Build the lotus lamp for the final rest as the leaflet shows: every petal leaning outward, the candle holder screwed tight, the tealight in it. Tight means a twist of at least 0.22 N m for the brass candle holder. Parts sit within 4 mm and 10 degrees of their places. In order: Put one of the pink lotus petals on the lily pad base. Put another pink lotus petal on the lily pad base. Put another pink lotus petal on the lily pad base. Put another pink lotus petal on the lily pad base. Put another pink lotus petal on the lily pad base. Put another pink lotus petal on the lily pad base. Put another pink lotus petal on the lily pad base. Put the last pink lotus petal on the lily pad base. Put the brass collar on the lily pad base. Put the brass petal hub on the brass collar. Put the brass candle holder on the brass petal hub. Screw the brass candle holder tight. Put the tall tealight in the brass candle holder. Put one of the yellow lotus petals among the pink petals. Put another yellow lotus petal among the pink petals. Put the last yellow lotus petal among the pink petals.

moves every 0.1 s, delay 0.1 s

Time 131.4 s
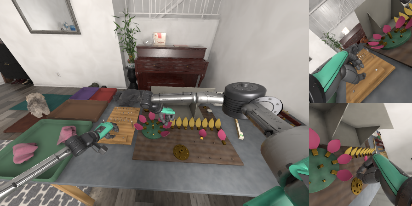C537 R519616353516597480581499559000t515542624i518551625m506545563r490543556l478542550e570549317 L445633349514591540468542415015t515469625i521438626m504438626r488438622l472435609e390581237

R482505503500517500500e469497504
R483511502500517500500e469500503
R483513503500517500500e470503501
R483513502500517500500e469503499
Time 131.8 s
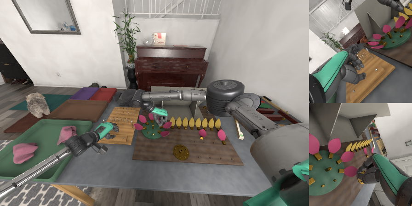C537 R511620355510596476594499533000t515542624i518551625m506545563r490543556l478542550e553549319 L445633349514591540468542415015t515469625i521438626m504438626r488438622l472435609e390582237

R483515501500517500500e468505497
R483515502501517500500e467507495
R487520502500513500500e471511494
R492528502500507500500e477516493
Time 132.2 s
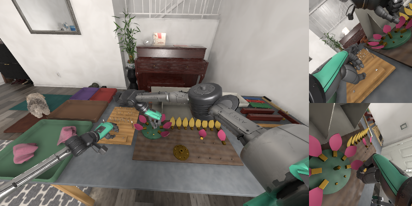C537 R503628356504596474600498510000t515542624i518551625m506545563r490543556l478542550e539552317 L445633349514591540468542415015t515469625i521438626m504438626r488438622l472435609e390582237

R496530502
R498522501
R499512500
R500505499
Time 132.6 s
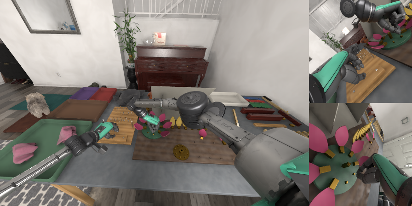C537 R502638356504596473600498508000t514542624i518551625m506545563r490543556l478542550e533558315 L445633349514591540468542415015t515469625i521438626m504438626r488438622l472435609e390581236

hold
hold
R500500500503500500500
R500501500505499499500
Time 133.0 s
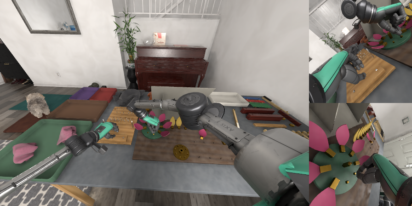C537 R502638356504597475600498508000t514542624i518551625m506545563r490543556l478542550e534558315 L445633349514591540468542415015t515469625i521438626m504438626r488438622l472435609e390581237

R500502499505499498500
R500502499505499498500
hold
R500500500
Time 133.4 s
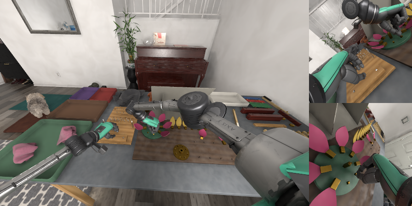C537 R502639356506598482599495509000t514542624i518551625m506545563r490543556l478542550e535558315 L445633349514591540468542415015t515469625i521438626m504438626r488438622l472435609e390581237

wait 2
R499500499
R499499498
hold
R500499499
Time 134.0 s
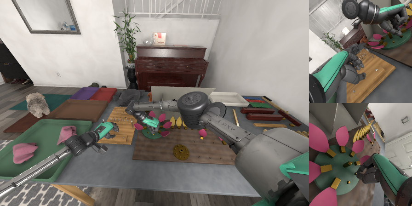C537 R502639356506598482599495509000t514542624i518551625m506545563r490543556l478542550e535558315 L445633349514591540468542415015t515469625i521438626m504438626r488438622l472435609e390581237

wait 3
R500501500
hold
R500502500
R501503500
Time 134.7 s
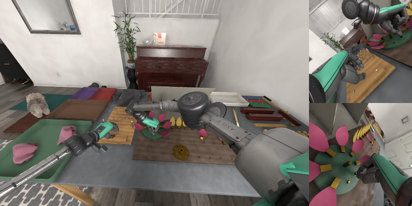C537 R502639356506598482599495509000t514542624i518551625m506545563r490543556l478542550e534558315 L445633349514591540468542415015t515469625i521438626m504438626r488438622l472435609e390581237

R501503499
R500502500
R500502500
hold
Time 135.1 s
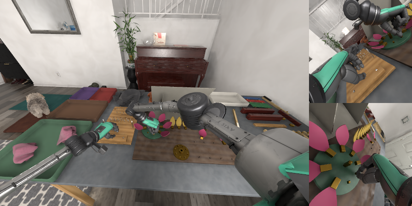C537 R502640356506598482599495509000t514542624i518551625m506545563r490543556l478542550e534559315 L445633349514591540468542415015t515469625i521438626m504438626r488438622l472435609e390581237

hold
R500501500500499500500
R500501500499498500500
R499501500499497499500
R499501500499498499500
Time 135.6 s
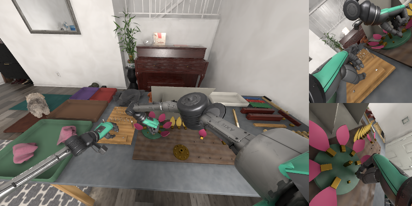C537 R502640356507598481599495511000t514542624i518550625m506545563r490543556l478542550e534559315 L445633349514591540468542415015t515469625i521438626m504438626r488438622l472435609e390581237

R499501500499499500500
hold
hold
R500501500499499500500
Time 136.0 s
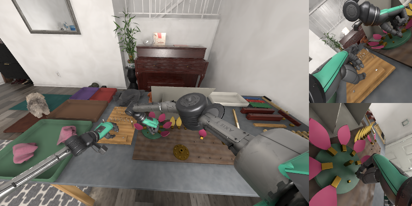C537 R502640356508598480599494512000t514542624i518551625m506545563r490543556l478542550e533559315 L445633349514591540468542415015t515469625i521438626m504438626r488438622l472435609e390581237

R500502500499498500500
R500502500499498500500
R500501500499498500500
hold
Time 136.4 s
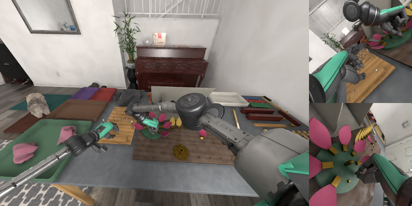C537 R502640356509597479599494515000t514542624i518551625m506545563r490543556l478542550e533559315 L445633349514591540468542415015t515469625i521438626m504438626r488438622l472435609e390581237

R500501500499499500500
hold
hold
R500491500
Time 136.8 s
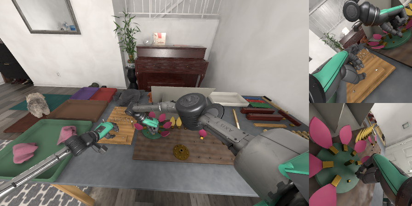C537 R502640356509597479599494516000t514542624i518551625m506545563r490543556l478542550e533559315 L445633349514591540468542415015t515469625i521438626m504438626r488438622l472435609e390581237

R500479501t502509496i501490495m500499502r500499502l500499501
R502468501500499500500t501492500i499508500m500499506r500499504l501499503
R505464500501496500500t500480501i497521501m500497509r500497507l501497506e517475508
R510470499502491500500t500481501i497520501m500499508r500498507l501498507e524474508
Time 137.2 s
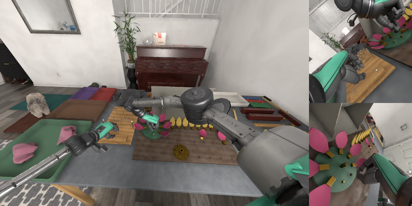C537 R502630356509597479598495517000t515539623i518554625m507544567r490542559l478540553e537554316 L445633349514591540468542415015t515469625i521438626m504438626r488438622l472435609e390581236

R515479498502486501500i498514500m500500503r500499505e530477507
R518485498502483501500m500501502
R518485499502482501500m500501502r500500502l500500501
R519489497502482501500
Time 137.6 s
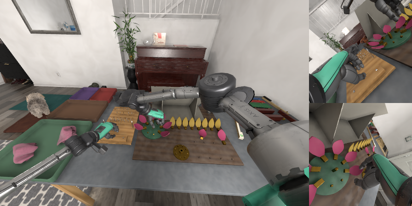C537 R509621356512598485592495538020t515522624i515572626m507543573r490540565l479539559e549544319 L445633349514591540468542415015t515469625i521438626m504438626r488438622l472435609e390582237

R519491497502483501500
R519495498502483502500
R519498498502483502500
R519499499502483502500e532489493
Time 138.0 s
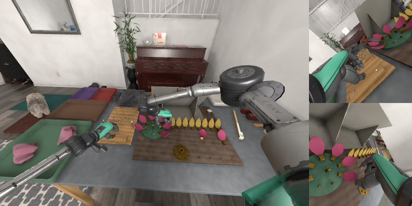C537 R517618355512599492579495561021t515522624i515573625m507544574r490540566l479539559e563538319 L445633349514591540468542415015t515469625i521438626m504438626r488438622l472435609e390582237

R519499499502483502500e531490492
R519499498502483503500e532492490
R518501497502483502500
R518498499502482503500
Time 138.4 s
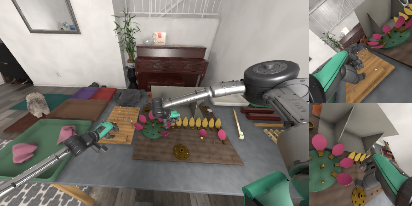C537 R526618354510600499558495581021t515522624i515573625m507544574r490540566l479539559e581533313 L445632349514591540468542415015t515469625i521438626m504438626r488438622l472435609e390581236

R519501498501482503500e537504482
R519501498501483503500e538510479
R518501499501483503500e538513476
R519501499501483503500e538513472
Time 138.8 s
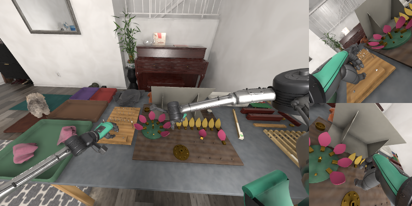C537 R534618354505600502535496594021t515522624i515573625m507544574r490540566l479539559e597537305 L445633349514591540468542415015t515469625i521438626m504438626r488438622l472435609e390581237

R519501499501483503500
R519500499500483504500
R519500498500483504500
R519499498500482503500
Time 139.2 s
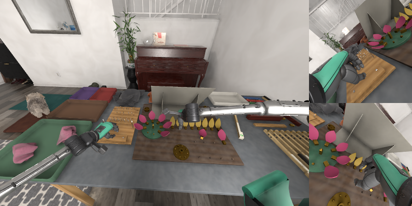C537 R542619353500600503510497599021t515522624i515573625m507544574r490540566l479539559e612540291 L445633349514591540468542415015t515469625i521438626m504438626r488438622l472435609e390581237

R519499499500482503500
R519500500500483503500
R520500500499483504500
R520499499499483504500
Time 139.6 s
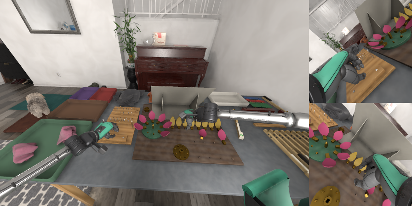C537 R550618353495600502483497599021t515522624i515573625m507544574r490540566l479539559e620544276 L445633349514591540468542415015t515469625i521438626m504438626r488438622l472435609e390581237

R520498499500482503500
R520499499499482503500
R520500499498483503500
R520500500498483502500
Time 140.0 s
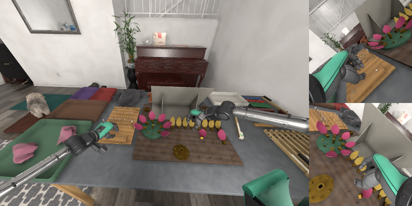C537 R558618352490599498459497591021t515522624i515573625m507544574r490540566l479539559e623546267 L445632349514591540468542415015t515469625i521438626m504438626r488438622l472435609e390581237

R519500500498482502500
R518500500499482503500
R518501499499482503500
R518505500498482502500
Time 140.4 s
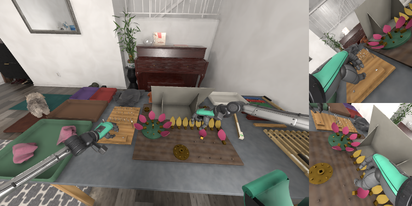C537 R566618352487599494439497579021t515522624i515573625m507544574r490540566l479539559e624546265 L445633349514591540468542415015t515469625i521438626m504438626r488438622l472435609e390581237

R517510501497482502500
R517513501497482502500
R518513500497482502500
R518514499497482502500
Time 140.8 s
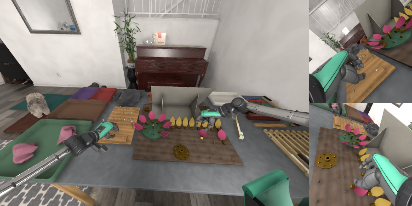C537 R573623352487598487420498560021t515522624i515573625m507544574r490540566l479539559e622545271 L445633349514591540468542415015t515469625i521438626m504438626r488438622l472435609e390581236

R516516500498483502500
R509524499499489501500
R503530499499495500500e490507516
R501527499e493509511
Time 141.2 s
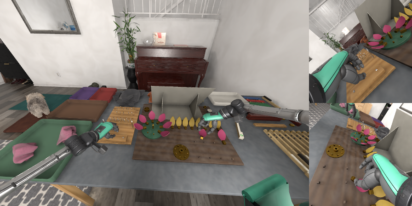C537 R579632351488597481410497543021t515522624i515573625m507544574r490540566l479539559e618544281 L445633349514591540468542415015t515469625i521438626m504438626r488438622l472435609e390581236

R501519499
R501508500501500500500
hold
hold
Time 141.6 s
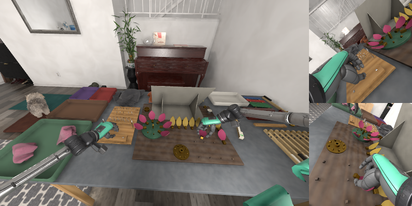C537 R579638351488597481410497542021t515522624i515573625m507544574r490540566l479539559e616547284 L445632349514591540468542415015t515469625i521438626m504438626r488438622l472435609e390581236

hold
R500504500500502500500
R501508500500504499500
R502509500500504499500
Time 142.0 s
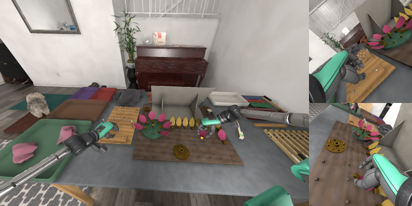C537 R579639351488597481410497544021t515522624i515573625m507544574r490540566l479539559e616547284 L445632349514591540468542415015t515469625i521438626m504438626r488438622l472435609e390581236

R502508500501504499500
R502509500501504499500
R502509500501504500500
R501505500500503500500
